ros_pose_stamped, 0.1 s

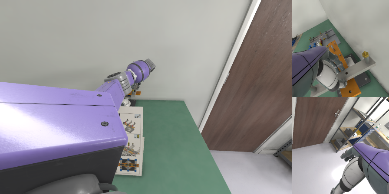R 422 -224 475, 0 0 -100, 100 0 0, 96, tips 15 -12 123, 21 106 124, 4 106 125, -13 107 122. L 364 735 172, 7 15 -99, 86 -51 -2, 21, tips 15 -30 124, 24 -65 125, 6 -66 125, -10 -43 56. Base. Head 63 32. Camera 127 80 517, 39 76 -52, 89 -45 0
right_pose: {position: {x: 0.4221, y: -0.2235, z: 0.4754}, orientation: {x: 0.707, y: 0.707, z: 0.000, w: 0.000}}
right_gripper: {position: 0.0960}
right_thumb: {thumb_x: 0.0150, thumb_y: -0.0120, thumb_z: 0.1231}
right_index: {index_x: 0.0211, index_y: 0.1056, index_z: 0.1242}
right_middle: {middle_x: 0.0040, middle_y: 0.1062, middle_z: 0.1253}
right_ring: {ring_x: -0.0125, ring_y: 0.1067, ring_z: 0.1216}
left_pose: {position: {x: 0.3643, y: 0.7350, z: 0.1719}, orientation: {x: -0.867, y: -0.492, z: -0.066, w: 0.047}}
left_gripper: {position: 0.0207}
left_thumb: {thumb_x: 0.0154, thumb_y: -0.0298, thumb_z: 0.1239}
left_index: {index_x: 0.0240, index_y: -0.0654, index_z: 0.1248}
left_middle: {middle_x: 0.0061, middle_y: -0.0655, middle_z: 0.1252}
left_ring: {ring_x: -0.0101, ring_y: -0.0431, ring_z: 0.0557}
base: {forward: 0.0000, left: 0.0000, turn_left: 0.000}
head: {pan: 1.101, tilt: 0.550}

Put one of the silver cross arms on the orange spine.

right_pose: {position: {x: 0.4219, y: -0.2237, z: 0.4755}, orientation: {x: 0.707, y: 0.707, z: 0.000, w: 0.000}}
right_thumb: {thumb_x: 0.0149, thumb_y: -0.0119, thumb_z: 0.1231}
left_pose: {position: {x: 0.3638, y: 0.7364, z: 0.1689}, orientation: {x: -0.867, y: -0.492, z: -0.066, w: 0.047}}
left_gripper: {position: 0.0057}
left_thumb: {thumb_x: 0.0171, thumb_y: -0.0496, thumb_z: 0.1170}
left_index: {index_x: 0.0226, index_y: -0.0558, index_z: 0.1223}
left_middle: {middle_x: 0.0054, middle_y: -0.0566, middle_z: 0.1213}
left_ring: {ring_x: -0.0101, ring_y: -0.0432, ring_z: 0.0558}
base: {forward: -0.0002, left: 0.0001, turn_left: 0.000}
head: {pan: 1.099, tilt: 0.550}
